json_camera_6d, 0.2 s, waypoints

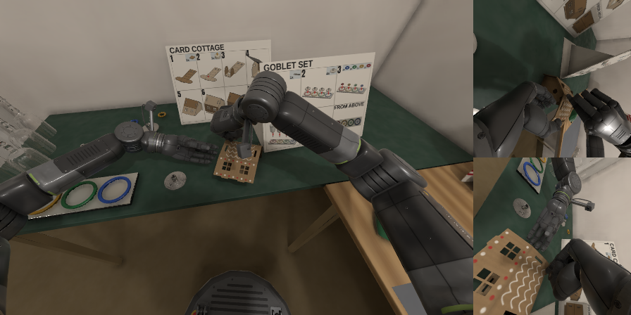R -21 -60 511, 16 29 94, -96 -18 22, 0, tips 21 43 80, 18 43 123, 6 43 74, -10 40 66, -22 39 59. L -81 -28 497, 92 18 -36, -35 -6 -93, 33, tips 15 -25 124, 21 -72 125, 4 -73 125, -13 -72 122, -28 -75 109. Base. Head 3 40. Camera 472, -1 -64 -77
{"right": {"position": [-0.021, -0.060, 0.511], "rotation": [-0.234, 0.941, -0.245, -0.959, -0.181, 0.219], "gripper": 0.000, "thumb": [0.021, 0.043, 0.080], "index": [0.018, 0.043, 0.123], "middle": [0.006, 0.043, 0.074], "ring": [-0.010, 0.040, 0.066], "little": [-0.022, 0.039, 0.059]}, "left": {"position": [-0.081, -0.028, 0.497], "rotation": [0.195, -0.981, -0.006, -0.351, -0.064, -0.934], "gripper": 0.033, "thumb": [0.015, -0.025, 0.124], "index": [0.021, -0.072, 0.125], "middle": [0.004, -0.073, 0.125], "ring": [-0.013, -0.072, 0.122], "little": [-0.028, -0.075, 0.109]}, "base": [0.000, 0.000, 0.000], "head": [0.053, 0.699]}

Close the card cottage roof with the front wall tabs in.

{"right": {"position": [-0.019, -0.055, 0.518], "rotation": [-0.233, 0.939, -0.253, -0.958, -0.177, 0.226], "gripper": 0.000, "thumb": [0.021, 0.044, 0.080], "index": [0.017, 0.051, 0.125], "middle": [0.006, 0.044, 0.074], "ring": [-0.010, 0.040, 0.066], "little": [-0.022, 0.039, 0.060]}, "left": {"position": [-0.085, -0.014, 0.496], "rotation": [0.231, -0.972, 0.041, -0.293, -0.110, -0.950], "gripper": 0.035, "thumb": [0.015, -0.021, 0.124], "index": [0.021, -0.072, 0.125], "middle": [0.004, -0.072, 0.125], "ring": [-0.013, -0.072, 0.122], "little": [-0.028, -0.075, 0.109]}, "base": [0.000, 0.000, 0.000], "head": [0.053, 0.699]}
